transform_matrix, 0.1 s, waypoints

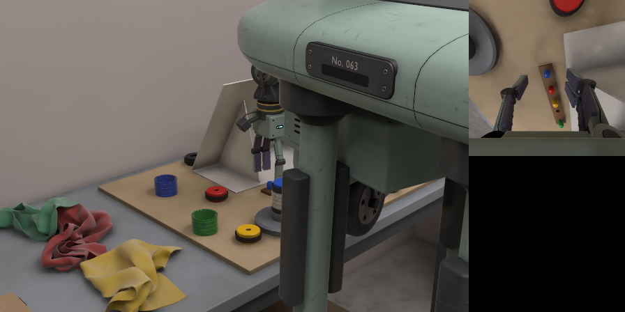R 718 -194 71, 0 0 -100, 100 -4 0, 68. Base. Camera -424 534 613, 82 -45 -35, -49 -87 -2
matrix: 0.037 0.999 0.002 0.718 0.999 -0.037 -0.002 -0.194 -0.002 0.002 -1.000 0.071; gripper: 0.068
base: 0.000 0.000 0.000

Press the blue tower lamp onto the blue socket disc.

matrix: 0.037 0.999 -0.001 0.718 0.999 -0.037 0.007 -0.192 0.007 -0.001 -1.000 0.050; gripper: 0.028
